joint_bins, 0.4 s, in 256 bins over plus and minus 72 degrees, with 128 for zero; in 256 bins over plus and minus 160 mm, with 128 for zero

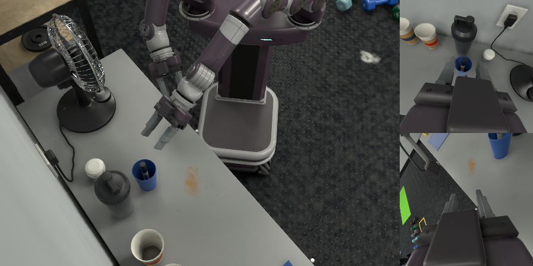R joints 23 -14 60 106 102 41 -118, 453 -203 165, 69 40 -60, 21 -91 -35, 45. L joints -35 61 -15 73 45 5 -51, 642 -234 217, 65 -53 -55, -66 -75 -5, 50. Torso joints 710. Camera 1234 1 1286, -50 -9 -86, -13 99 -2

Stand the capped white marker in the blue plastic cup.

done
